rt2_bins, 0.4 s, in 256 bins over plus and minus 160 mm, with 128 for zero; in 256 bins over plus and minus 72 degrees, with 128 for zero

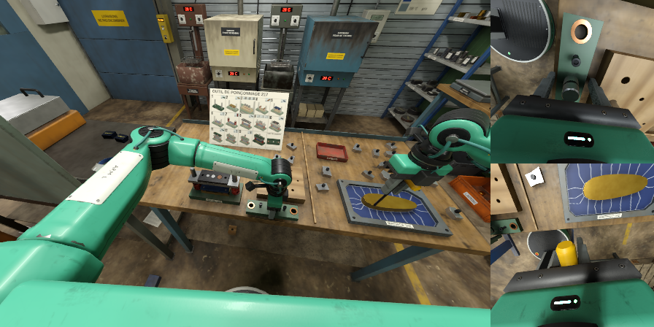R 437 -412 217, 0 0 -100, -2 -100 0, 19. L 468 -86 28, -1 0 -100, 100 -10 -1, 68. Base. Head 3 46. Camera 136 1 617, 69 4 -72, 5 -100 0

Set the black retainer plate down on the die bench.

0 128 128 128 128 128 128 229 136 151 189 128 128 128 98 128 128 128 128 128
